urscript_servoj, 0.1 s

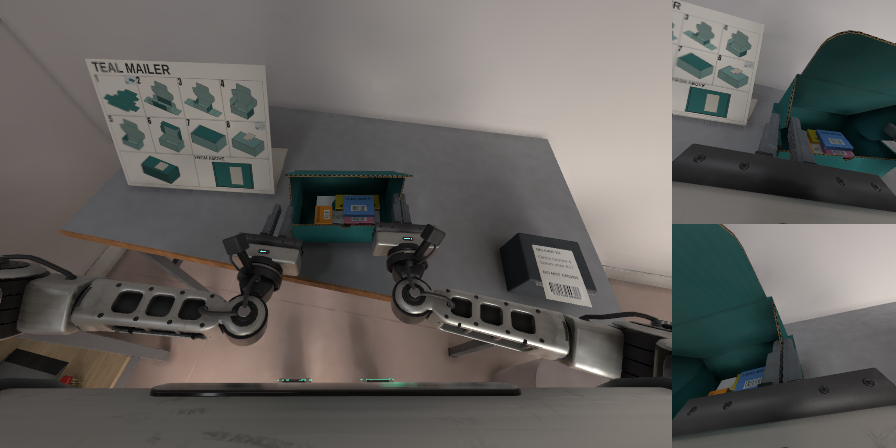R joints 19 38 -75 114 -64 -76 100, 436 -131 124, 100 -5 0, -5 -100 -4, 2. L joints 40 42 -103 123 -55 -85 103, 400 103 132, 99 -13 -8, -13 -99 0, 15. Torso joints 459. Base. Head 0 56. Camera 111 0 520, 56 0 -83, 0 -100 0
servoj([0.3327, 0.6572, -1.3124, 1.9859, -1.1162, -1.3199, 1.7427]) # right
rq_move(251) # right
servoj([0.7068, 0.7328, -1.7998, 2.1446, -0.9526, -1.4753, 1.7953]) # left
rq_move(220) # left
set_torso([0.459])
set_base([0.000, 0.000, 0.0000])
set_head([-0.0016, 0.9784])

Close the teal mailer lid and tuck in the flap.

servoj([0.3319, 0.6546, -1.3126, 1.9826, -1.1170, -1.3227, 1.7425]) # right
rq_move(255) # right
servoj([0.8005, 0.8885, -1.8448, 2.2727, -0.8823, -1.3141, 1.7988]) # left
rq_move(230) # left
set_base([0.000, 0.000, -0.0002])
